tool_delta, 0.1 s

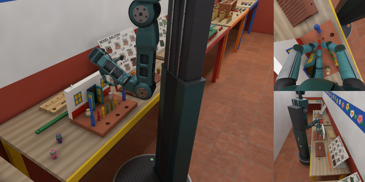R -119 609 1071, 27 94 19, 0 20 -98, 8, tips 0 -12 151, 11 7 152, -10 6 152. Base. Camera 774, 0 53 85, 100 0 0

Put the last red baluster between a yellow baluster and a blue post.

R505510529493500507492t500509495i488492493m512494494 B500500500
